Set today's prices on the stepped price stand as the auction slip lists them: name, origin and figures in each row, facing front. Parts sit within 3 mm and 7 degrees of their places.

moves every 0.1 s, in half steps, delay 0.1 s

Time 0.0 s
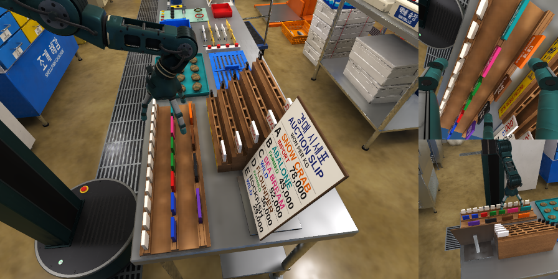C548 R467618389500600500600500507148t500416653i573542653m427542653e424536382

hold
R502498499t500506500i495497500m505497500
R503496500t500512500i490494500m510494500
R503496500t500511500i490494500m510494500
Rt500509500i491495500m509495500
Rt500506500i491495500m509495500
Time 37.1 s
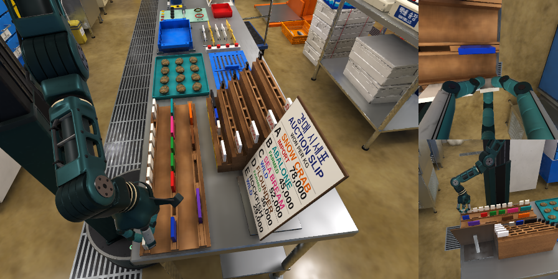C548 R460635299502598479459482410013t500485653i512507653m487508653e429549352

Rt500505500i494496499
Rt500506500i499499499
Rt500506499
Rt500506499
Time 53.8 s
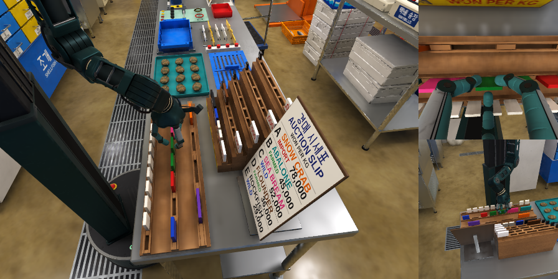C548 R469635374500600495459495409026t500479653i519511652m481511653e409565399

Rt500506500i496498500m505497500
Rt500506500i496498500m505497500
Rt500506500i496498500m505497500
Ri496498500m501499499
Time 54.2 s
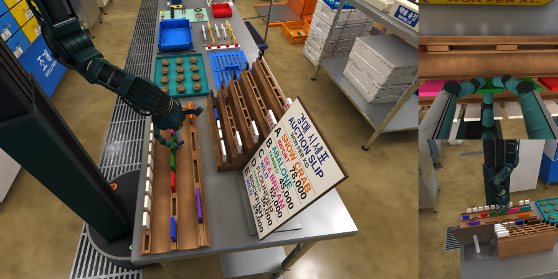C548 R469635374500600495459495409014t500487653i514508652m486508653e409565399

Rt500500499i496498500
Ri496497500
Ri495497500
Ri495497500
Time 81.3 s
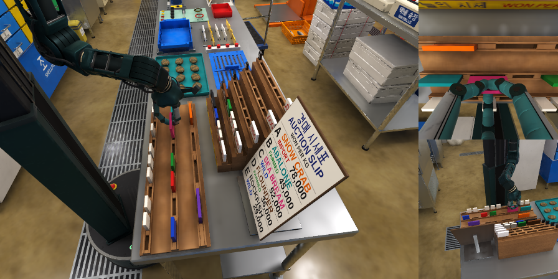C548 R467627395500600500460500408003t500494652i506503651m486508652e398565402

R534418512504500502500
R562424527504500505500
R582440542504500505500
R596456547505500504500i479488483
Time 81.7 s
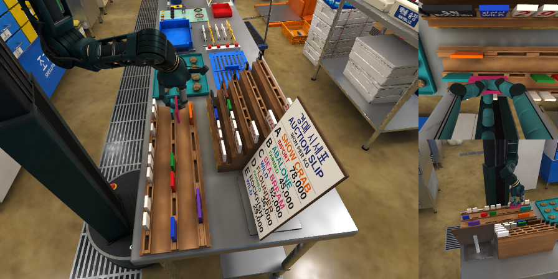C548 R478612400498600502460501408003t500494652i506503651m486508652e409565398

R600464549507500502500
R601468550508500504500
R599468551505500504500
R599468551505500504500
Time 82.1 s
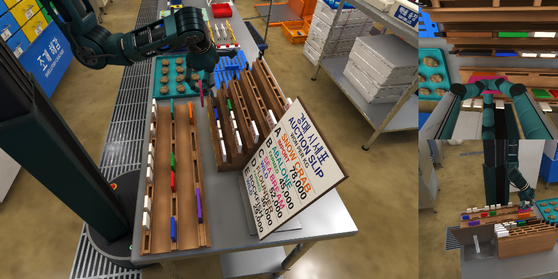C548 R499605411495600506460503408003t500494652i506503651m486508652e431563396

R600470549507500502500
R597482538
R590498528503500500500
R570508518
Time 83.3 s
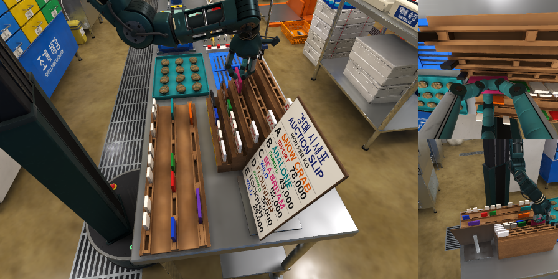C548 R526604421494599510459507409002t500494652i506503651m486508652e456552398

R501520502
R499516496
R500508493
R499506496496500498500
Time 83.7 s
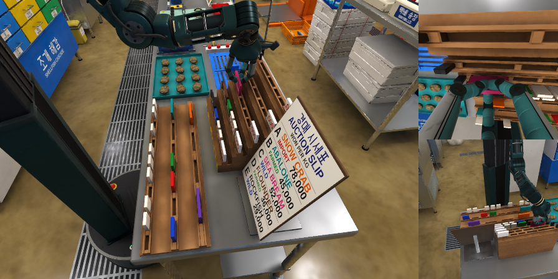C548 R526607420494599510459507409003t500494652i506503651m486508652e456552398

R501508502492500499500
R500512507486500498500
R501514509484500499500
hold
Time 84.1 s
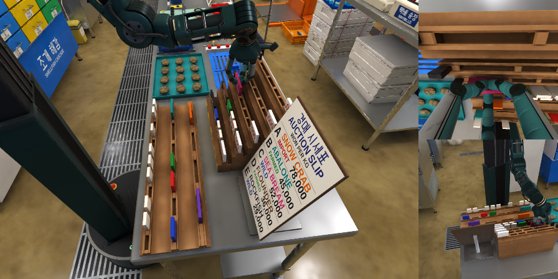C548 R526609421495600502459500409002t500494652i506503651m486508652e456552400

R498504501497500500500
hold
R500504500
hold
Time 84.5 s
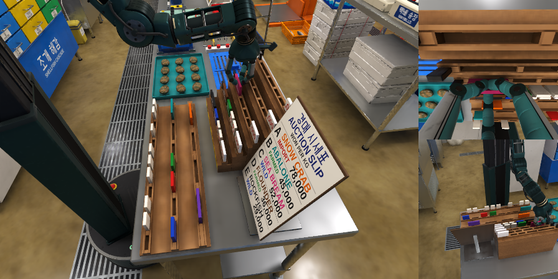C548 R527609421496600500459499409002t500494652i506503651m486508652e456552401

hold
Rt500514492i484490488m519489488
Rt500505498i494497497m507496497
Rt500499500i501500500m499500500
Rt500499500
Rt500498500i501501500m499501500
Rt500498499i501501499m499501499
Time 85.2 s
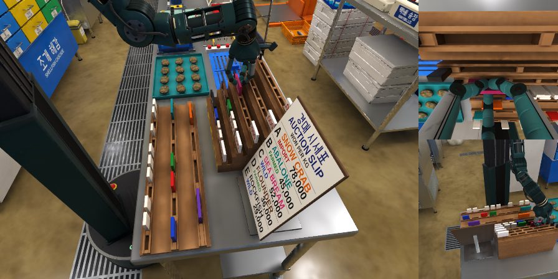C548 R527610421496600500459498409007t500492652i508504652m484509653e456552401

Rt500493500i506503500m496502500
Rt500489500i507504500m494503499
Ri507504501m495503500
Rt500495500m499501500
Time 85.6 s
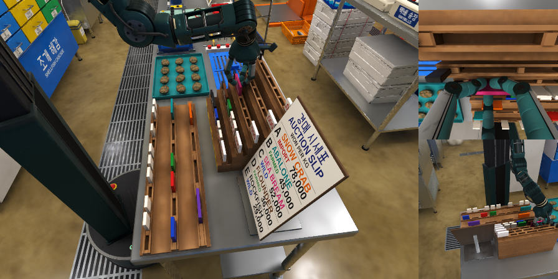C548 R526610421495600500459498409019t500484652i513507651m480511652e456552401

R500496500t500497501m502499500
R500478500i502501501m504498500
R498458497t500499501m504498500
R492448489498500501500t500503499i496498498m504498498
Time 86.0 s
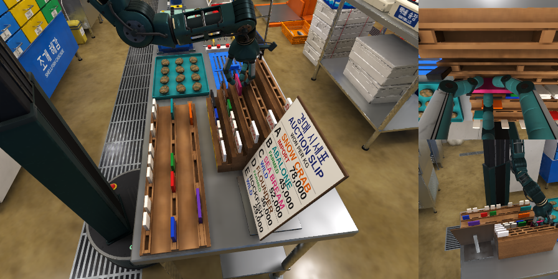C548 R526607421496600500459499409023t500481652i516509652m481511652e456552401

R485452476t500506498i493496497m505497497
R475476452497500500500t500503499i496498498m503499499
R466502426496500498500t500497501i503502501m498501501
R457520407494500499500t500492501i508505502m495503502
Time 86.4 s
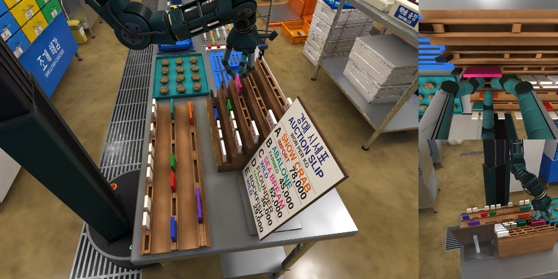C548 R522600414496600499459497409013t500485651i511506650m485508650e451555397

R457524400493500500500t500493501
R458526395493500500500i505503501m497502501
R459524393492500499500
R459522393492500499500
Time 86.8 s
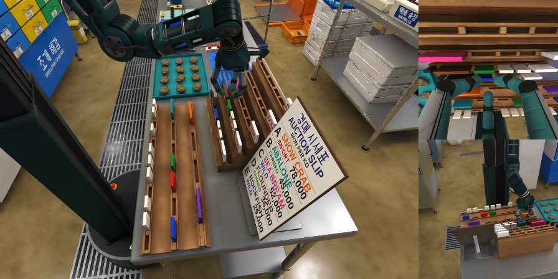C548 R514605393497600495459494409028t500477652i519511652m481511652e443559391

R457518393492500499500
R456518391492500499500
R453522391490498497500
R453522391489498498500
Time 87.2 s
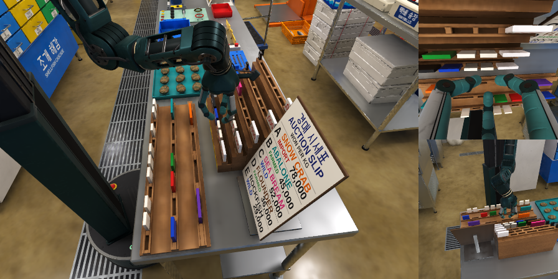C548 R504609370499599489459490409029t500477652i519511652m481511652e437560385

R449522389490500500500
R452520389492500499500
R452522389492500499500
R456524391492500499500
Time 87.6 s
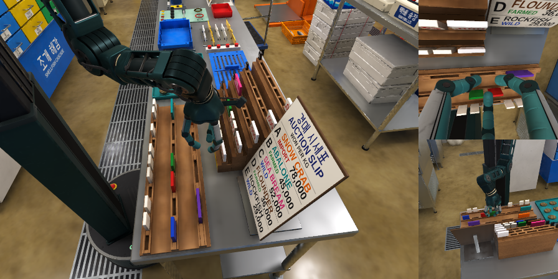C548 R494613347501599484460485410029t500477652i519511652m481511652e434560379

R458524395492500499500
R458520395492500499500
R455520394492500499500
R457522393492500499500
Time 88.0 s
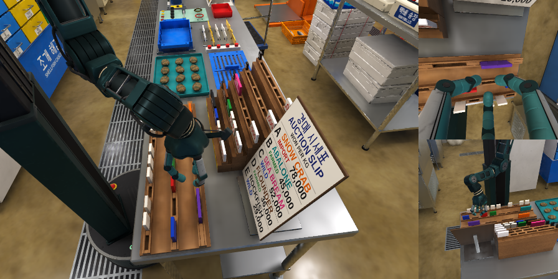C548 R485618324502598478460481410029t500477652i519511652m481511652e433557369

R461528402
R470534428494500499500
R480536455
R491524481
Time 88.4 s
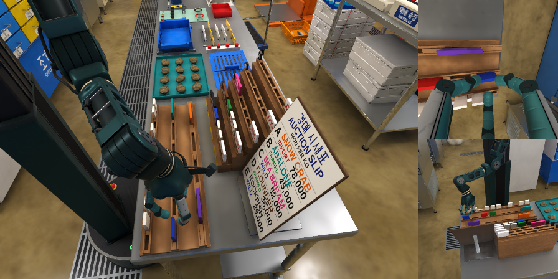C548 R477625306503597475460478411029t500477652i519511652m481511652e434553359

hold
hold
hold
R498516501
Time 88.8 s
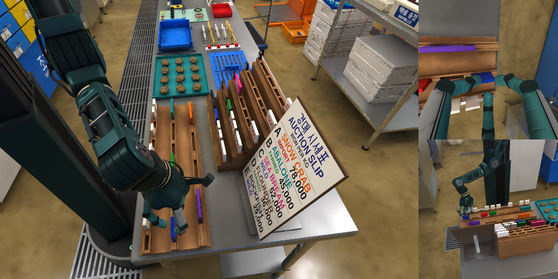C548 R477627305503597474460478411029t500477652i519511652m481511652e434552359

R498532501
R497538502
R498536504t500502500i498499500m502499500
R500524503t500505500i496498500m504498500
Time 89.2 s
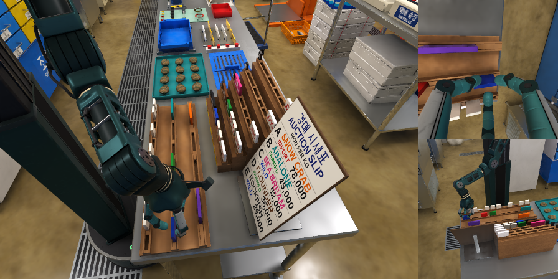C548 R476633305503597474460478411029t500477652i519511652m481511652e435551357

R501512502
Rt500505500i496498500m504498500
Rt500505500i496497500m504498500
Rt500505500i496497500m504498500
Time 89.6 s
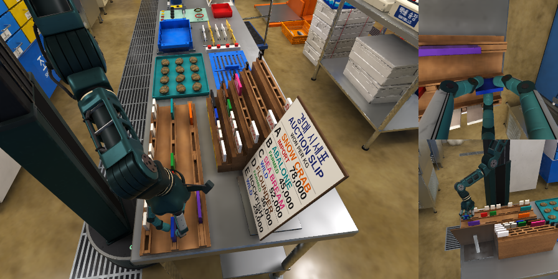C548 R476635305503597474460478411019t500483652i515509653m485509652e436550357

Rt500505500i496497500m504498500
R500500500t500505500i495497500m501500500
Rt500499500i495497500
Ri495497500
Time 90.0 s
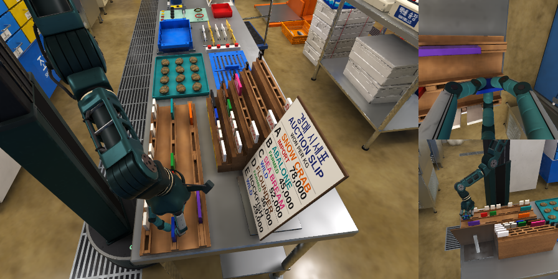C548 R476635305503597474460478411011t500488653i511506653m486508653e436550357

Ri494497499
Rt500504499i495497497m505497498
R500498500t500512495i486492491m515492492
R500486500t500518491i479488484m523487486
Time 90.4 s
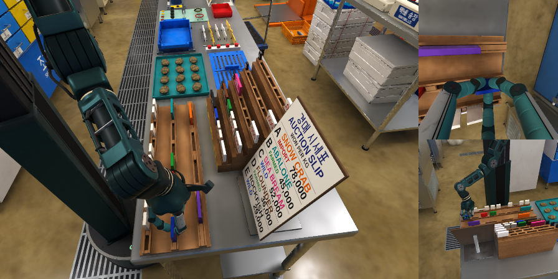C548 R476635305503597474460478411009t500488652i508504653m486508653e436551357

R500476500t500517490i477487482m525485483
R500480500
hold
hold
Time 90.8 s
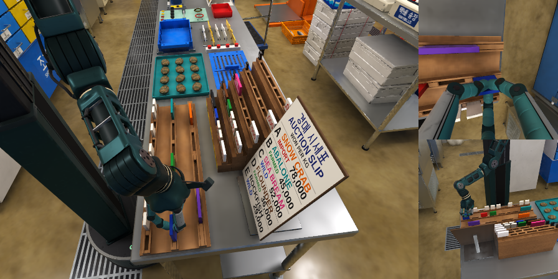C548 R476632305503597474460478411003t500493650i506503651m487508653e435552358

hold
R500480500
R500456503
R502434516501500502500
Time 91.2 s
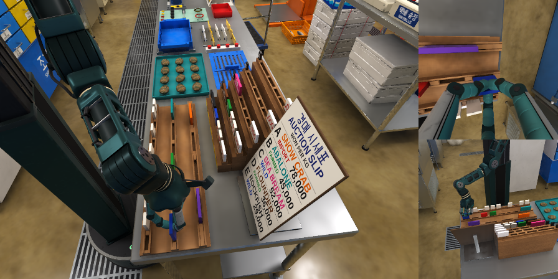C548 R477628305503597474460478411003t500493650i506503651m487508653e434553359

R509424533
R525434561504500502500
R539452588
R549470601505500504500
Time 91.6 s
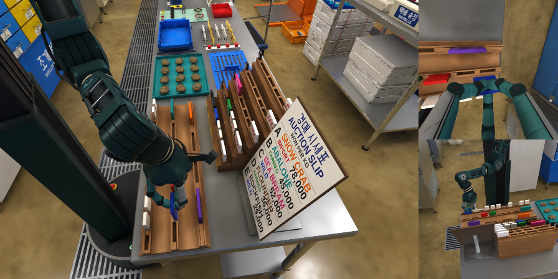C548 R481614317502597476460479411003t500493650i506503651m487508653e433557368

R550480602505500504500
R548482603507500502500
R544480604506500501500
R544480604506500501500
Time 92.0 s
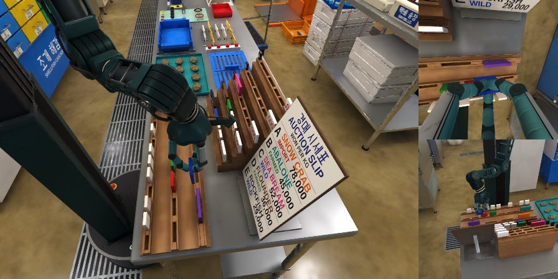C548 R491610339500598479460481410003t500493650i506503651m487508653e434559377

R542482605506500501500
R544482604507500502500
R547484605
R548484603505500504500
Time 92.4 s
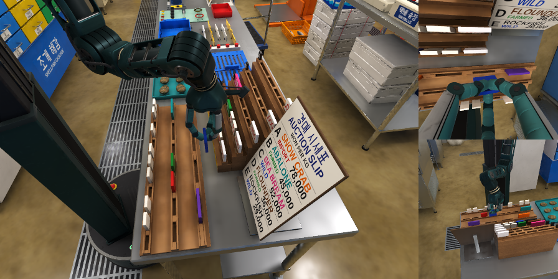C548 R500606361498598482460483410003t500493650i506503651m487508653e437560384

R547482605507500502500
R547478605
R548476603506500501500
R549480601
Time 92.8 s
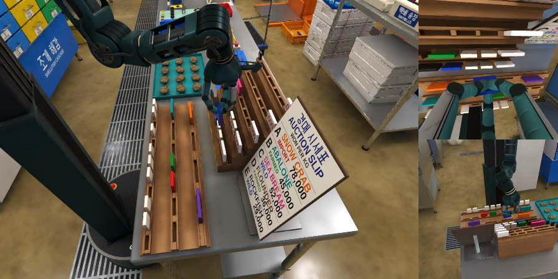C548 R510602383496599485461485409003t500493650i506503651m487508653e443558390

R552484596506500501500
R559496578
R564508557
R558516532503500500500
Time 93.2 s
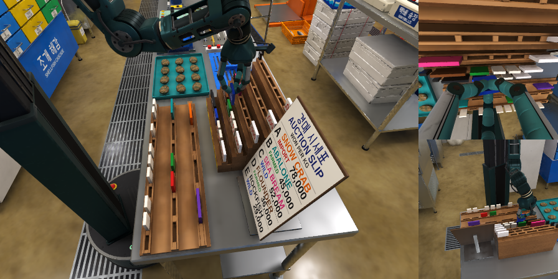C548 R522601399495599487461486409003t500493650i506503651m487508653e454554395

R545516514
R524510502
R507504500
hold
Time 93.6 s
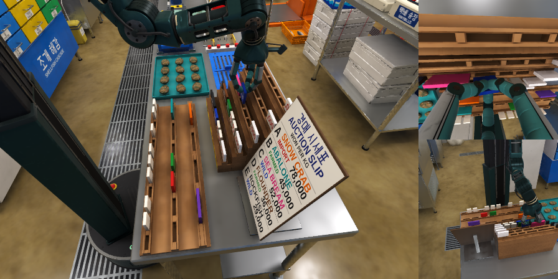C548 R529603401495599488461487409003t500493650i506503651m487508653e459550395

hold
R499512498502498499500
R500524497503498498500
R501522492
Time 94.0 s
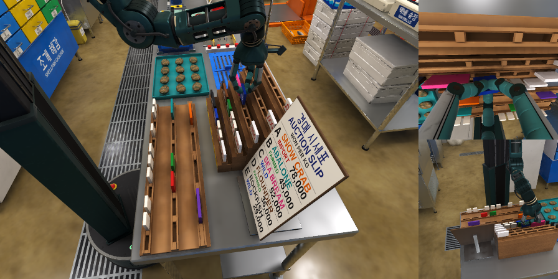C548 R529606401496599489461489408003t500493650i506503651m487508653e458551395

R502510489
R501506494492500499500
R500510503484500499500
R497514510479500498500t500513492
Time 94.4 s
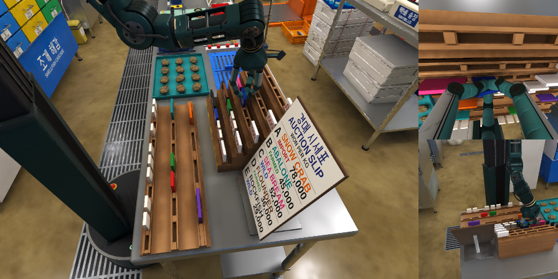C548 R529608400496599485461485409003t500493650i505503651m486508653e458551396

R498516511480500497500
R499510508486500498500
R498504501
hold
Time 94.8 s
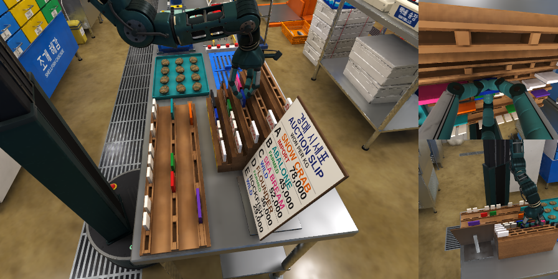C548 R528610402498597475461476411003t500493650i505503651m486508653e457552399

hold
Ri480488484
Rt500507495i486492489m519489488
Rt500496500i500500498m507496496
Rt500489502i510506501m498501499
Rt500488503i511507502m497502500
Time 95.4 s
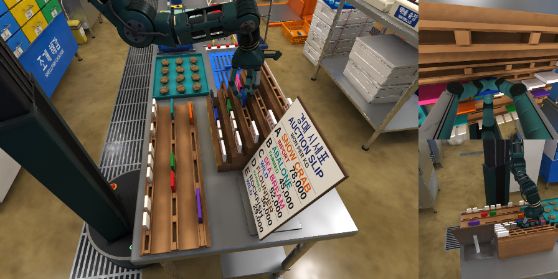C548 R528610402498597475461476411005t500491650i506504650m486508652e457552399

Rt500489503i512507502
R500498500t500496502i507504502
R500480500t500497501i502501500
R497460500i499499500
